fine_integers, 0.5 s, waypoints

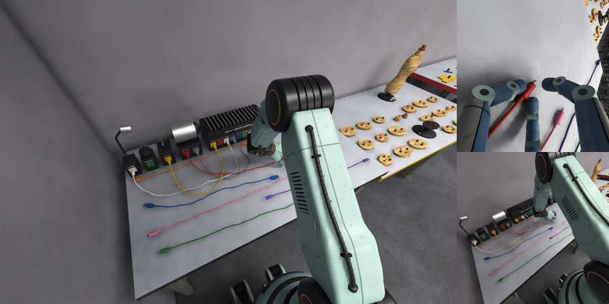R 469 -285 22, 4 -75 -66, -85 -37 38, 25, tips 0 -19 147, 20 11 147, -17 9 147. Base. Camera 47 181 681, 62 -24 -75, -37 -93 0
46879,-28536,2199,20713,-11206,5531,2474,0,-1910,14651,2002,1146,14661,-1655,921,14707,0,0,0

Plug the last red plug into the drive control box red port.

46878,-28553,2231,20711,-11211,5532,1913,0,-1519,14651,1997,1138,14666,-1162,724,14609,3,-4,-2
